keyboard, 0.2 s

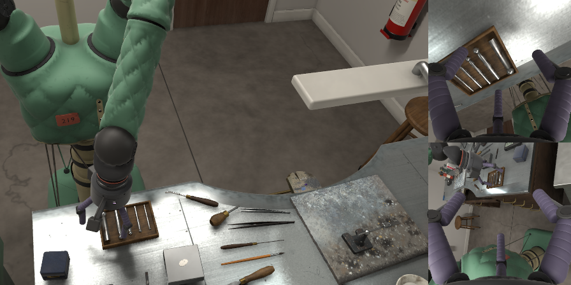R -445 643 611, 75 49 -44, -62 29 -73, 102. L -150 830 496, -12 99 -6, -95 -14 -28, 98. Camera 873, 8 74 67, 99 -11 0

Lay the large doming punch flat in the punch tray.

L> a1 r16 w5 k3 e4 l6
